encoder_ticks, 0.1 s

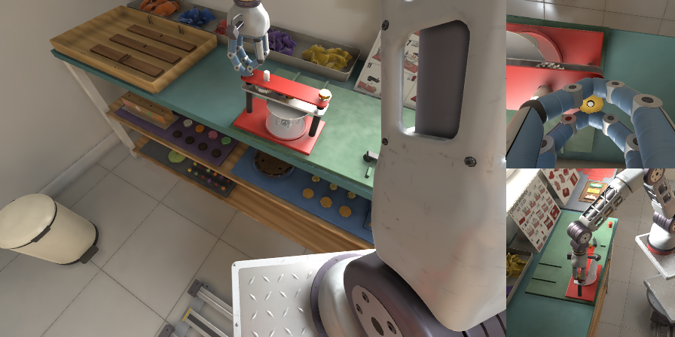R joints -15 29 95 0 56 -48, 856 148 178, -1 0 -100, 45 89 0, 0, tips 19 -1 143, 18 5 145, -18 1 143, -18 -4 144. Torso joints 355. Head -5 56. Camera 301 184 534, 55 -5 -83, -9 -100 0
1879,2380,3126,2049,2690,1497,0,19,-1,143,18,5,145,-18,1,143,-18,-4,144,355,1992,2691

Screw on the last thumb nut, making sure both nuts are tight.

1880,2379,3127,2051,2689,1819,0,18,19,130,18,-29,119,-18,-30,120,-18,29,119,355,1993,2691
